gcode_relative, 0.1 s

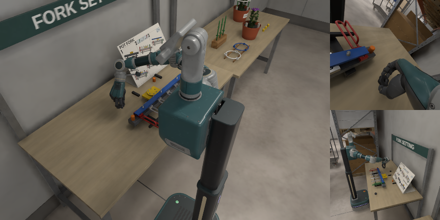R 554 -165 85, 1 0 -100, -33 94 0, 27, tips 15 25 124, 23 68 125, 6 68 125, -10 43 56, -22 42 51. Base. Camera -218 601 1074, 38 -61 -70, -85 -53 0

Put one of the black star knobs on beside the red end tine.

G91 G1 X-19.1 Y-6.2 Z14.5 A0.1 B-0.2 C8.0 S12.4
